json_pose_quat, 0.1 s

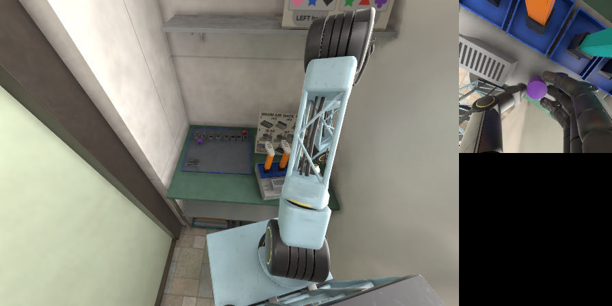R 398 -308 121, 4 3 -100, 35 -94 -2, 36, tips 0 -28 175, 30 20 176, 0 31 178, -30 21 176. Base. Camera 14 187 951, 62 -14 -77, -22 -98 0
{"arm": {"position": [0.398, -0.308, 0.121], "rotation": [0.012, -0.984, -0.177, -0.021], "gripper": 0.036, "thumb": [0.000, -0.028, 0.175], "index": [0.030, 0.020, 0.176], "middle": [0.000, 0.031, 0.178], "ring": [-0.030, 0.021, 0.176]}, "base": [0.000, 0.000, 0.000]}

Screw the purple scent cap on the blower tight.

{"arm": {"position": [0.399, -0.310, 0.121], "rotation": [0.002, -0.998, 0.059, -0.021], "gripper": 0.020, "thumb": [0.000, -0.017, 0.172], "index": [0.030, 0.022, 0.176], "middle": [0.000, 0.019, 0.175], "ring": [-0.030, 0.022, 0.177]}}
